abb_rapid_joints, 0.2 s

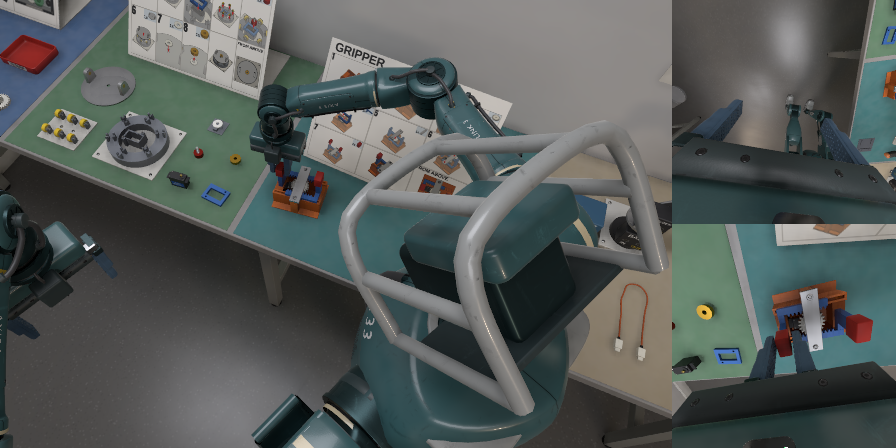R joints 89 27 -108 69 -84 72 103, 564 -176 99, 0 0 -100, -88 -48 0, 23. L joints 118 56 -94 94 -72 108 -138, 444 301 387, -1 0 -100, 1 -100 0, 110. Torso joints 435. Base. Camera 40 243 1040, 31 -38 -87, -72 -69 4
T_ROB_R: MoveAbsJ [88.8,26.6,-108.0,68.7,-84.1,72.3,102.9], vmax, fine, tool0;
T_ROB_R: g_MoveTo 23.2;
T_ROB_L: MoveAbsJ [117.8,55.6,-93.5,94.4,-72.1,108.4,-138.2], vmax, fine, tool0;
T_ROB_L: g_MoveTo 110.0;
Set_torso [435.3];
Set_base [0.0,0.0,0.0];

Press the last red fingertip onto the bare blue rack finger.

T_ROB_R: MoveAbsJ [88.8,26.3,-108.2,68.6,-84.1,72.7,103.1], vmax, fine, tool0;
T_ROB_R: g_MoveTo 27.1;
Set_base [0.0,0.1,0.0];
